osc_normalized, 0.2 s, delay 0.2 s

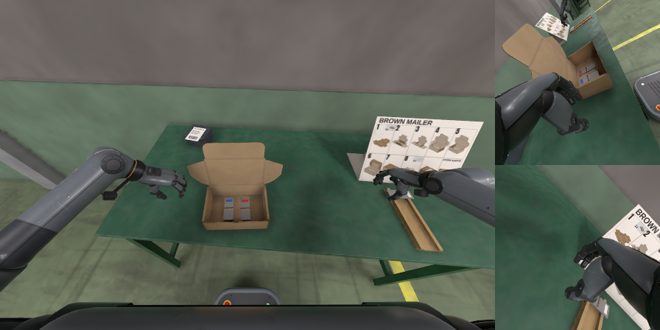R 475 -530 119, 0 0 -100, 99 13 0, 54, tips 16 11 123, 27 82 124, 6 82 124, -13 41 67. L 439 270 145, 0 0 -100, -28 96 0, 40, tips 16 -18 124, 26 -75 125, 6 -75 124, -15 -75 121. Base. Head 0 49. Camera 128 0 660, 66 0 -75, 0 -100 0

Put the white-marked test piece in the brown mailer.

[0.081, -0.250, -0.068, -0.001, 0.002, -0.112, -0.12, 0.000, 0.000, 0.000, 0.000, 0.000, 0.000, 0.000, 0.000, 0.000, 0.000, 0.000, 0.000, 0.000, 0.000, 0.000, 0.000, 0.000, 0.000, 0.15, 0.000, 0.000, 0.000, 0.000, 0.000, 0.000, 0.000, 0.000, 0.000, 0.000, 0.000, 0.000, 0.000, 0.000, 0.000, 0.000, 0.000]
